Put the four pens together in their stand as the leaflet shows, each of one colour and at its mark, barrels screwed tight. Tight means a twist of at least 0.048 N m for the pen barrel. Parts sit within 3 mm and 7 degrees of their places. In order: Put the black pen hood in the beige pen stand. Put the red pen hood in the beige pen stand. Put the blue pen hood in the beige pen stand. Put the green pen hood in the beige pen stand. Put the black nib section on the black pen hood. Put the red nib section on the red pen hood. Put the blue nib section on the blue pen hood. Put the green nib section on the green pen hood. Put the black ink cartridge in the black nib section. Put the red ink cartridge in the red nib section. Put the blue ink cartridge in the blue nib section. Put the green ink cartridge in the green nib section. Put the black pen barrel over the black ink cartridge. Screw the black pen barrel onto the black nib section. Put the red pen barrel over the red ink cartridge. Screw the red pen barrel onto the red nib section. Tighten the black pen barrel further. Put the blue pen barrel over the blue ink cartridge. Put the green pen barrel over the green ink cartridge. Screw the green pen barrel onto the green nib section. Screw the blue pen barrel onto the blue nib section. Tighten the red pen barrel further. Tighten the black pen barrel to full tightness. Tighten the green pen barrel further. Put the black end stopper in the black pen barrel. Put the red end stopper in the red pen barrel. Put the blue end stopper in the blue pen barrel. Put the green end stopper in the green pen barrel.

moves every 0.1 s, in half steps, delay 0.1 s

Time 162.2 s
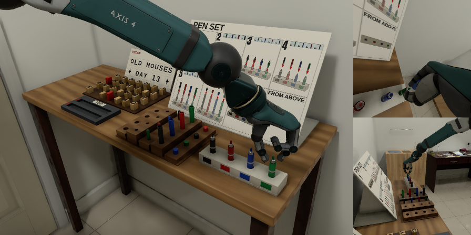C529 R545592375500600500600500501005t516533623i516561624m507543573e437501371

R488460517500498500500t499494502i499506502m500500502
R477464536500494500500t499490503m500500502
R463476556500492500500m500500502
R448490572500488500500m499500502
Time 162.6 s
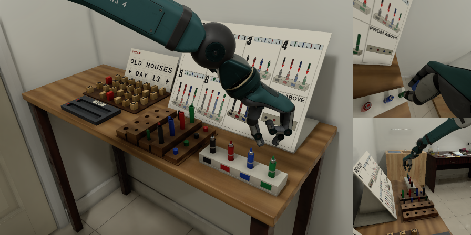C529 R542584380501600500600500503008t515530624i515563625m507543573e434495372

R441498584500486500500
R439500590501484502500i500501500m500500501
R438500592501484502500
R441500593501484502500
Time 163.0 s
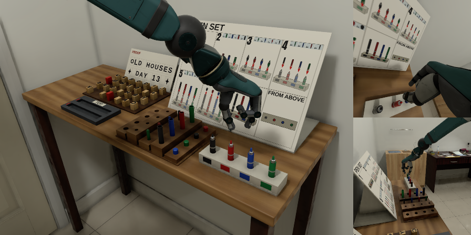C529 R530584397500600500599500513011t515528624i515565626m506543575e427486379

R441498593501484502500
R438500592501482502500
R436502593500482500500
R436504593500482500500
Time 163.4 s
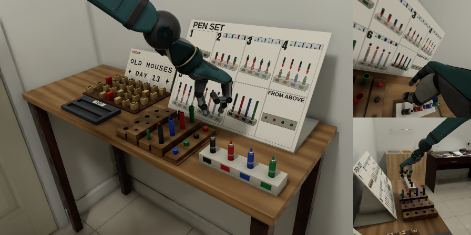C529 R517584415500600500597500525011t515528624i515565626m506543575e421481385

R436504591500482500500
R436502589500482500500
R441504584501482502500
R448508576501484502500
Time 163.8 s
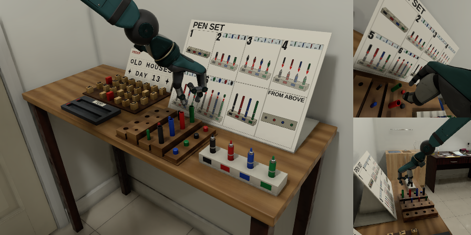C529 R504584433501600500592499538011t515528624i515565626m506543575e415477392

R461524557501488502500
R474538537500492500500
R485542520
R493536508
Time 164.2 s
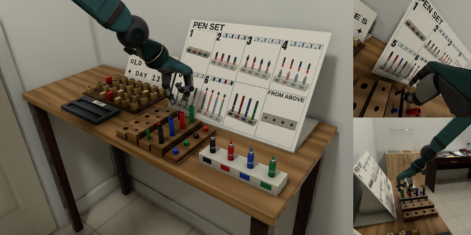C529 R497590443500600500589500545011t515528624i515565626m506543575e414478397

R497526504
R499516503500500500500
R501512502
R500510500
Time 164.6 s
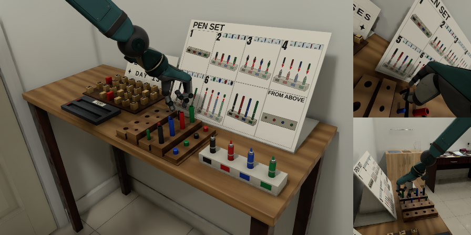C529 R496595444500600500589500545011t515528624i515565626m506543575e416481398

hold
hold
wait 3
R500504500t500504499i500497499
R502510499t501508498i501493498m500500498
